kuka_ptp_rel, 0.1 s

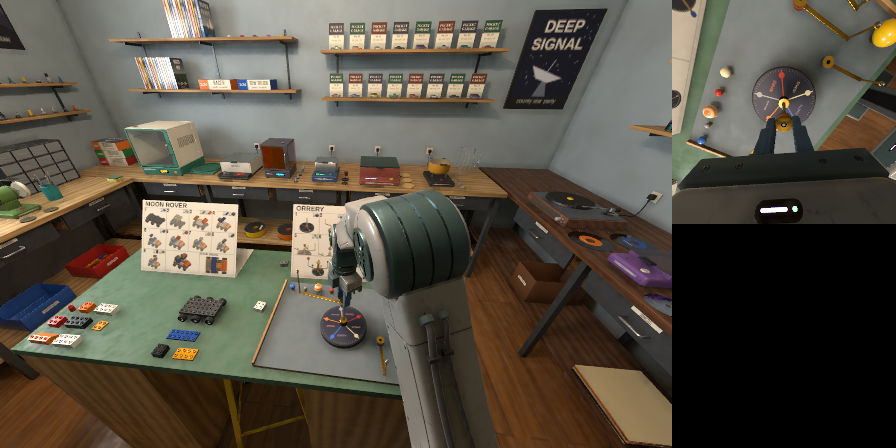R joints -33 24 -17 107 9 50 71, 508 158 148, 0 0 -100, -86 -51 0, 23. Torso joints 524. Base. Camera 13 155 717, 85 5 -53, 5 -100 0

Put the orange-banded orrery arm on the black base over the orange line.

PTP_REL {A1 0.10, A2 0.42, A3 0.11, A4 0.24, A5 0.17, A6 -0.64, A7 -0.14}
GRIP(0.1)
